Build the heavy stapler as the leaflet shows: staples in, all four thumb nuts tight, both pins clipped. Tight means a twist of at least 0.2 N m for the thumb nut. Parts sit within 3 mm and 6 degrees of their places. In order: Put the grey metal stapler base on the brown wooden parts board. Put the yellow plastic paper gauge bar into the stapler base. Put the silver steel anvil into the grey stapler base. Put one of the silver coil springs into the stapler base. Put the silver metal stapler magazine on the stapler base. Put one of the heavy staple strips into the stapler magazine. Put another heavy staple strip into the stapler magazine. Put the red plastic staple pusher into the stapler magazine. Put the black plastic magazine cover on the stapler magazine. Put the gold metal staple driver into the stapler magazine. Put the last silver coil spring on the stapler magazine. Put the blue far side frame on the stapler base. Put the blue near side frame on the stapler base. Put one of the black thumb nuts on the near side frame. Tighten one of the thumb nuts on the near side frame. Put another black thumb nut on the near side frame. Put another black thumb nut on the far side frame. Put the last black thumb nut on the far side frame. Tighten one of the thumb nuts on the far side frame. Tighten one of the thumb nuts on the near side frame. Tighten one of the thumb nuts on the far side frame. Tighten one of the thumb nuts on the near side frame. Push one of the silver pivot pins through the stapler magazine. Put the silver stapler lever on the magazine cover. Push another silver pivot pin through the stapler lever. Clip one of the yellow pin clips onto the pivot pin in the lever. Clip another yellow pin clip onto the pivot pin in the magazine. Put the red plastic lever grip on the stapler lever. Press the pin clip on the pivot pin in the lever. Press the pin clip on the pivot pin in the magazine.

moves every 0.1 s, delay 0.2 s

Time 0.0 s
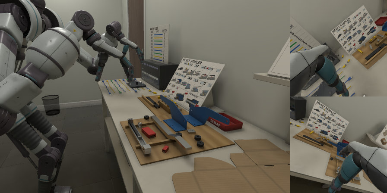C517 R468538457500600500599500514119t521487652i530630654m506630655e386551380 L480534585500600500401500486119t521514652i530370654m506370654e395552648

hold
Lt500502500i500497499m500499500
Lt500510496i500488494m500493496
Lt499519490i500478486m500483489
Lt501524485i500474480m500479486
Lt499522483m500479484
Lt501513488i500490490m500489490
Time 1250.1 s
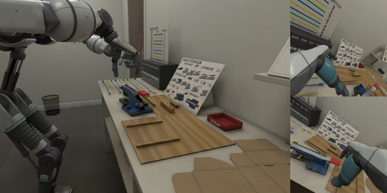C517 R481536476499600500593500536052t521509653i521610655m509554593e405484360 L476538593528544415405500469083t522514652i521375654m509445593e345485693

R499507547500497500500t500509500i500489500
R498511547500497500500t500509500i500489500
R498509548500497499500t500508500i501489500
R497507549500497500500t500508500i501489500
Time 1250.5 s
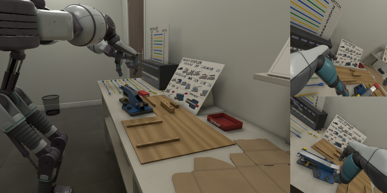C517 R481539495499600500592501540033t521522653i521596655m509554593e423489371 L476538593528544415405500469083t522514652i521375654m509445593e345485693

R497507548500497500500t500509500i501489500e537512539
R498508547501497500500t500509500i501489500
R499509547501497499500t500509500i501490500
R499510546t500508500i500495500e530511541
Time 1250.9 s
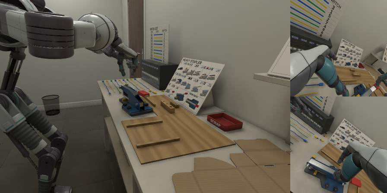C517 R480543514499600500590501543016t521532653i523583655m509554593e439495386 L476538593528544415405500469083t522514652i521375654m509445593e345485693

R498511543500498500500t500503500i500496500
R497512537500497500500t500503500i500498500
R497511527t501503499i501494499m500500499
R497509515t500501500i500499500m499500500
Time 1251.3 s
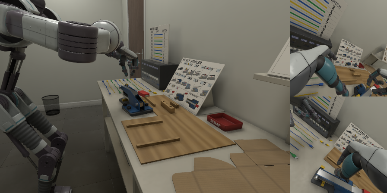C517 R480547532499600500589501546005t521540653i524576655m509554593e451499402 L476538593528544415405500469083t522514652i521375654m509445593e345485693

R498508508t500501500
R499509506
R499510506
R499510507i500501500
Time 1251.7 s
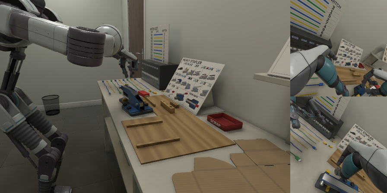C517 R479551539499600500588501547002t521541653i524573655m508554593e455503410 L476538593528544415405500469083t522514652i521375654m509445593e345485693

R499509506e503503506
R499509506
R499509506
R499508506
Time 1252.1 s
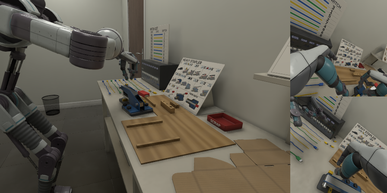C517 R478555541499600500588501547002t521542653i524574655m508554593e456506412 L476538593528544415405500469083t522514652i521375654m509445593e345485693

R499507504
R499505503
hold
hold
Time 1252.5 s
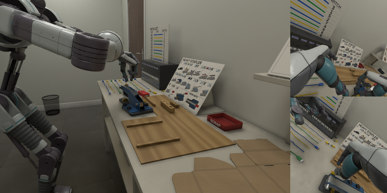C517 R478558544499600500588500548002t521542653i524574655m508554593e457508414 L476538593528544415405500469083t522514652i521375654m509445593e345485693

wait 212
R500501500
hold
R500502500
R501503501
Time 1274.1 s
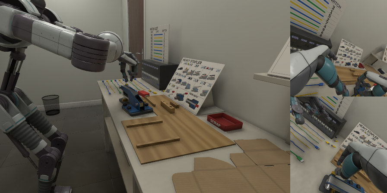C517 R478558544499600500588500548002t521542653i524574655m508554593e457508414 L476538593528544415405500469083t522514652i521375654m509445593e345485693

R501504501
R501504501
R500503500
R500502500
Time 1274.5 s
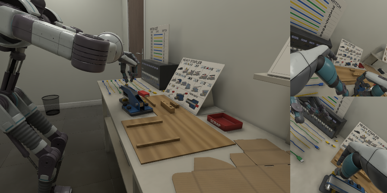C517 R478559544499600500588500547002t521542653i524574655m508554593e457509415 L476538593528544415405500469083t522514652i521375654m509445593e345485693

R500501500
R500501500
R499502500
hold
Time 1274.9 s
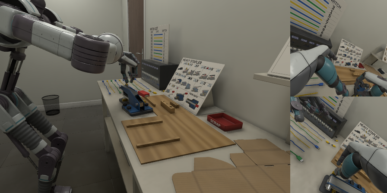C517 R478560544499600500588500547002t521542653i524574655m508554593e456509415 L476538593528544415405500469083t522514652i521375654m509445593e345485693

hold
R500501500
R500502500
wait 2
R500503500
hold
R500504500t500499501
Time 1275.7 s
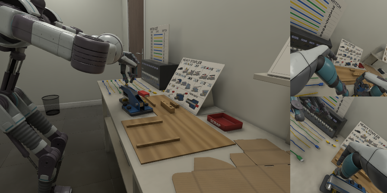C517 R478561544499600500588500548001t521542653i524574655m508554593e456510415 L476538593528544415405500469083t522514652i521375654m509445593e345485693

R501504500
R501505500
hold
hold
R500506500
Rt501498500
hold
hold
hold
hold
hold
hold
hold
hold
hold
Rt502498501
hold
hold
Rt502497501
hold
hold
hold
hold
hold
hold
hold
hold
hold
hold
hold
hold
hold
hold
hold
hold
hold
hold
hold
hold
hold
hold
hold
hold
Rt502497501
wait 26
Rt502496502
hold
hold
Rt502496501
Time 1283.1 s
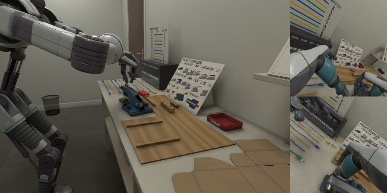C517 R478561544499600500588501548002t521542653i524574655m508554593e456510415 L476538593528544415405500469083t522514652i521375654m509445593e345485693

hold
hold
Rt502496500
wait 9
Rt502497501
hold
hold
hold
hold
hold
Rt501498502
hold
hold
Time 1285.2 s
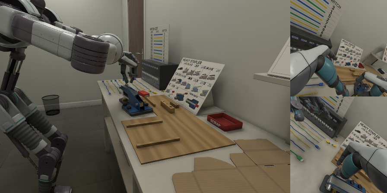C517 R478561544499600500588501548002t521541653i524574655m508554593e456510415 L476538593528544415405500469083t522514652i521375654m509445593e345485693

hold
hold
hold
Rt502496500
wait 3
Rt501497500
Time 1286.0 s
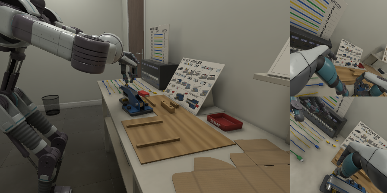C517 R478561544499600500588501548002t521542653i524574655m508554593e456510415 L476538593528544415405500469083t522514652i521375654m509445593e345485693

hold
hold
hold
hold
Rt502497501
hold
Rt502498502
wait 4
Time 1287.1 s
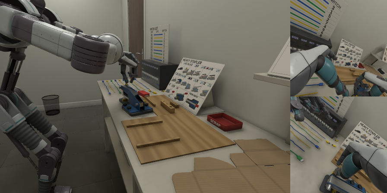C517 R478561544499600500588501548002t521542653i524574655m508554593e456510415 L476538593528544415405500469083t522514652i521375654m509445593e345485693

hold
Rt501497501
hold
hold
hold
hold
hold
Rt501497500
hold
Rt501496500
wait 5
Rt502497501
hold
Rt502498501
hold
hold
hold
Rt502497502
hold
hold
hold
hold
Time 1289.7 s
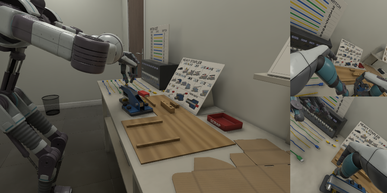C517 R478561544499600500588501548002t521542654i524574655m508554593e456510415 L476538593528544415405500469083t522514652i521375654m509445593e345485693

hold
Rt501497500
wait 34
Rt502497501
hold
hold
hold
hold
hold
hold
Rt501497502
hold
hold
hold
hold
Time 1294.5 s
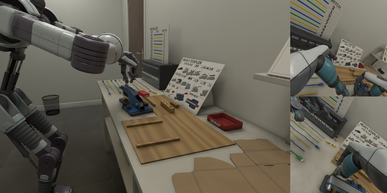C517 R478561544499600500588501548002t521542654i524574655m508554593e456510415 L476538593528544415405500469083t522514652i521375654m509445593e345485693

Rt501497500
hold
hold
hold
Rt501497500
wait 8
Rt502497501
hold
Rt502497502
hold
hold
hold
hold
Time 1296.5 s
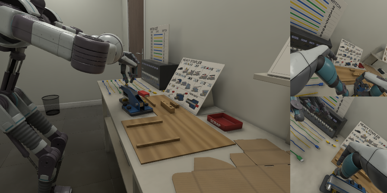C517 R478561544499600500588501548002t521542653i524574655m508554593e456510415 L476538593528544415405500469083t522514652i521375654m509445593e345485693

hold
hold
Rt501497500
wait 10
Rt501497501
hold
hold
R500506500
R500507500
hold
hold
R500508499
hold
R499509499t501498501
R500509500
hold
Rt501497502
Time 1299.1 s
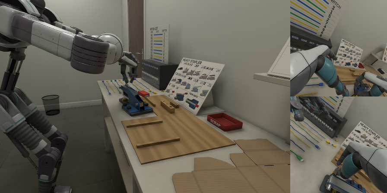C517 R478561544499600500588501548001t521542653i524574655m508554593e456510415 L476538593528544415405500469083t522514652i521375654m509445593e345485693

hold
hold
Rt501496501
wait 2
Rt501496500
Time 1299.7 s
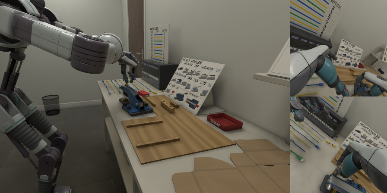C517 R478561544499600500588501548002t521542654i524574655m508554593e456510415 L476538593528544415405500469083t522514652i521375654m509445593e345485693

hold
hold
hold
hold
hold
hold
hold
hold
hold
hold
hold
Rt501496502
hold
hold
Rt501496501
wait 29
Rt501496500
hold
hold
hold
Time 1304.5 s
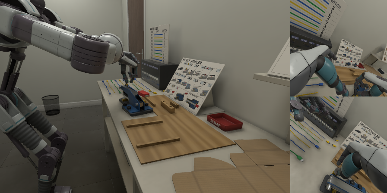C517 R478561544499600500588501548002t521542653i524574655m508554593e456510415 L476538593528544415405500469083t522514652i521375654m509445593e345485693

hold
R500508500t501497502
R500506500
R500505499
R500504499
R500503500
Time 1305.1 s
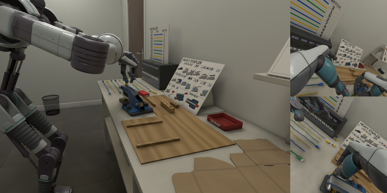C517 R478561544499600500588501548002t521542653i524574655m508554593e456510415 L476538593528544415405500469083t522514652i521375654m509445593e345485693

R500502500e500498500
R500500500t500497501
R499498500
R499497500
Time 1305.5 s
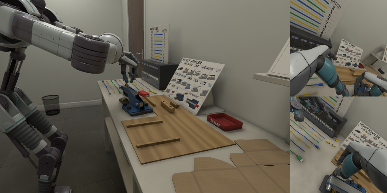C517 R478561544499600500588501548003t522541654i524574655m508554593e456510415 L476538593528544415405500469083t522514652i521375654m509445593e345485693

R500494500t500501500
R500492500t500503499
R500491500
R500491500
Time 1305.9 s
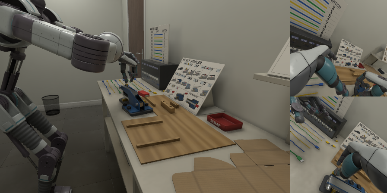C517 R478559544499600500588500548005t522539654i524574655m508554593e457509415 L476538593528544415405500469083t522514652i521375654m509445593e345485693

R500494500
R500496500t499500500
hold
hold
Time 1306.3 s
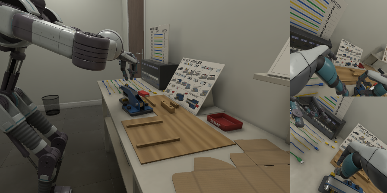C517 R478556544499600501588500548002t522542653i524574655m508554593e457507415 L476538593528544415405500469083t522514652i521375654m509445593e345485693

hold
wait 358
R501500498500498500500t500499500i500501500
R504500495500495500500t500496500i499505500
R509499491500491500500t500492500i499508500
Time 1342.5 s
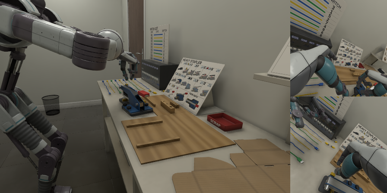C517 R478555544499600500588500548002t521542653i524574655m508554593e457507415 L476538593528544415405500469083t522514652i521375654m509445593e345485693

R513498487500487500500t500491500i499509500e491488478
R514497484500485500500
R514497483501484500500
R514498483501483500500
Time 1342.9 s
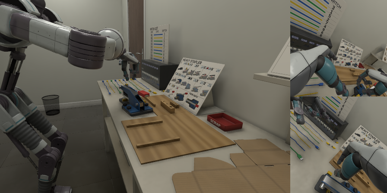C517 R481555541500600500582501557012t521535653i523581655m508554593e455504410 L476538593528544415405500469083t522514652i521375654m509445593e345485693

R514497484501483500500
R514497484500483501500
R515498484500484501500e492487485
R515499485501484500500
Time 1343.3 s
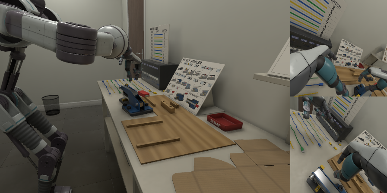C517 R487554534500600500566500575017t521532653i523584655m508554593e450500400 L476538593528544415405500469083t522514652i521375654m509445593e345485693

R515498485501483500500
R514499483500483501500
R515499482500484501500
R513501481501484502500
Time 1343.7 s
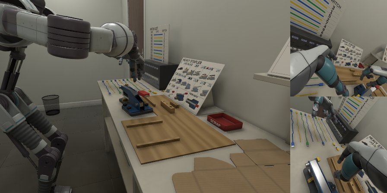C517 R492553528500600500547500588017t521532653i523584655m508554593e447496395 L476538593528544415405500469083t522514652i521375654m509445593e345485693

R512503481501484504500
R511504479501484505500
R512505478501484505500e500502500
R512505477500484504500
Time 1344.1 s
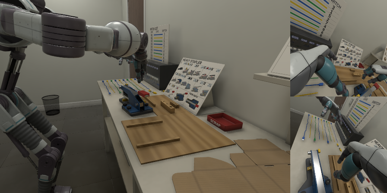C517 R498553520497600501525500597017t521532653i523584655m508554593e445495393 L476538593528544415405500469083t522514652i521375654m509445593e345485693

R512505478500484504500
R511505479500484504500
R511506479500483505500
R510505479500483505500
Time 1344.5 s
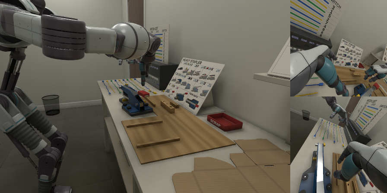C517 R502555511492600501503499600017t521532653i523584655m508554593e445497393 L476538593528544415405500469083t522514652i521375654m509445593e345485693

R510504479500484505500
R510505478500484504500e508502512
R510507478500484504500
R508509481500486504500
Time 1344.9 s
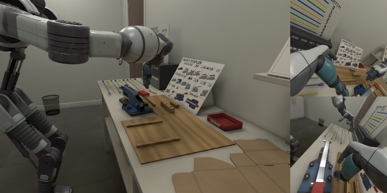C517 R506557502486599500480497598017t521532653i523584655m508554593e447500396 L476538593528545415405500469083t522514652i521375654m509445593e345485693

R504513484499488503500
R500513489499493502500
R497513493
R496513496
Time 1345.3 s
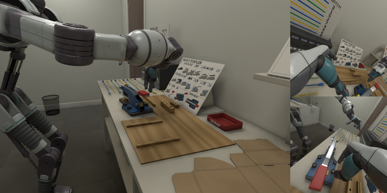C517 R508560494481598498461494592017t521532653i523584655m508554593e450501401 L476538593528544415405500469083t522514652i521375654m509445593e345485693

R495513497e498501497
R495513498
R495511498
R495509498
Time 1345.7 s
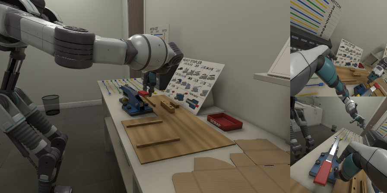C517 R507566492480598497459494591017t521532653i523584655m508554593e449503400 L476538593528544415405500469083t522514652i521375654m509445593e345485693

R497505498
R499502499
hold
hold
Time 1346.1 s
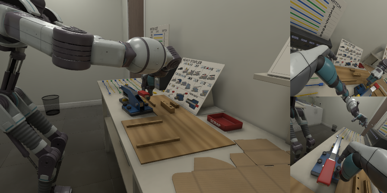C517 R505569491480598497459495591017t521532653i523584655m508554593e448504399 L476538593528544415405500469083t522514652i521375654m509445593e345485693

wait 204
R500501500
hold
R499502500
R499503500
R499505499
